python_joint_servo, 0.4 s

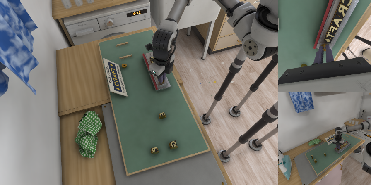R joints 82 104 -89 132 -79 82 104, 583 -91 933, 0 0 -100, -82 -58 0, 10. Torso joints 634. Base. Camera 760 387 1624, -7 -53 -84, -96 26 -8
arm.servo_j([1.425, 1.815, -1.550, 2.303, -1.374, 1.425, 1.823])
arm.gripper.move(0.010)
torso.move(0.634)
base.move(0.000, 0.000, 0.000)

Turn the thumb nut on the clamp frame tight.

arm.servo_j([1.425, 1.821, -1.550, 2.305, -1.371, 1.419, 1.876])
